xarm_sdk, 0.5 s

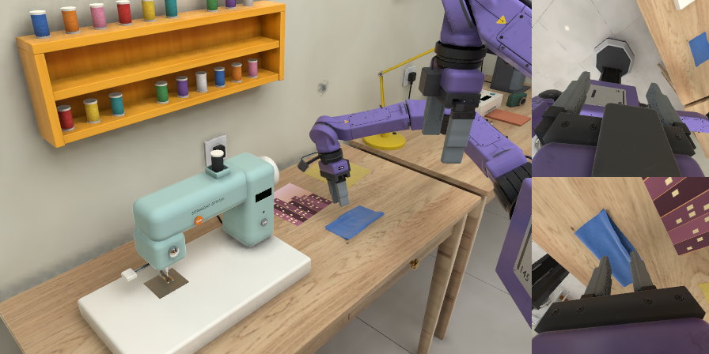R 425 -519 825, -25 23 -94, 35 -88 -31, 32. L 358 -28 1245, 0 0 -100, 0 -100 0, 94. Camera 624 651 1556, 2 -87 -49, -100 -2 0
right.set_servo_cartesian([425.4, -518.5, 825.4, -161.7, 7.7, 24.4])
right.set_gripper_position(292)
left.set_servo_cartesian([357.9, -28.4, 1244.9, 179.9, -0.1, 0.0])
left.set_gripper_position(850)

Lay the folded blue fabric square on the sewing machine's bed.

right.set_servo_cartesian([432.8, -490.5, 829.1, -186.0, -8.3, -5.1])
right.set_gripper_position(346)
left.set_servo_cartesian([357.7, -28.4, 1245.0, 179.9, -0.2, 0.0])
